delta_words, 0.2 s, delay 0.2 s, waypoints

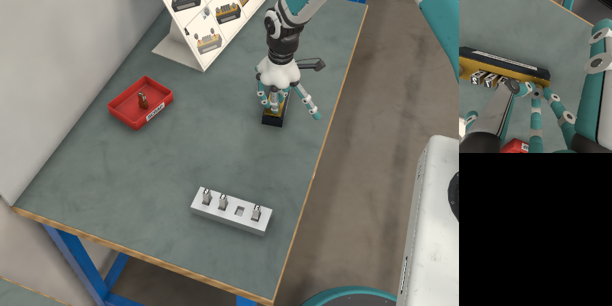R 117 863 826, 0 100 0, -78 0 -63, 20, tips 0 -15 146, 112 -36 130, 15 13 152, -10 16 153, -113 -37 129. Base. Camera 1783, 0 80 61, 100 0 0

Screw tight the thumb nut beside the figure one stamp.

R left 1 near 3 cw 7 close 14t500507498i500500500m489494496r504490497l500500500 B500500500
